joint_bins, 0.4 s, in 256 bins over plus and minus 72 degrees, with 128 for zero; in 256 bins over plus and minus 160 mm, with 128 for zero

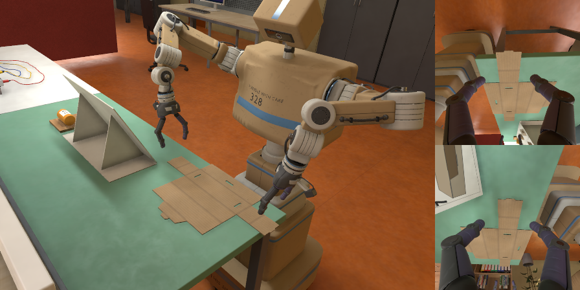R joints 127 31 -124 105 -52 27 -12, 412 -186 93, 0 26 -97, -100 1 0, 82, tips 0 -50 146, 0 49 147. L joints 122 46 -115 101 -69 27 -34, 416 282 93, 0 -26 -97, 100 -1 0, 82, tips 0 49 146, 0 -49 147. Torso joints 380. Base. Camera 1068 684 695, -62 -61 -49, -72 69 6

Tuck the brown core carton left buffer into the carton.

128 128 128 128 128 128 128 167 128 128 128 128 128 128 128 128 128 128 128 128 128 166 128 128 128 128 128 128 128 134 134 127
